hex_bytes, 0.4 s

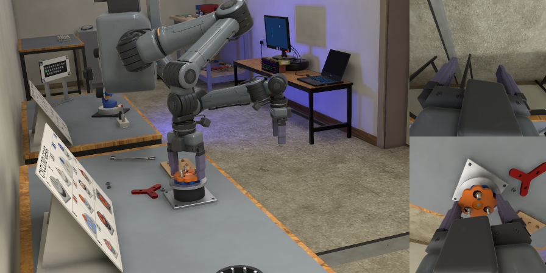R -87 558 1519, 0 100 -1, -84 0 54, 81. L 246 634 2061, 0 100 0, 6 0 -100, 94. Base. Camera 1488, -2 28 96, 100 7 0

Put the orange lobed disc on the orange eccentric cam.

8018008008017F2801000800800800800800800000800800800
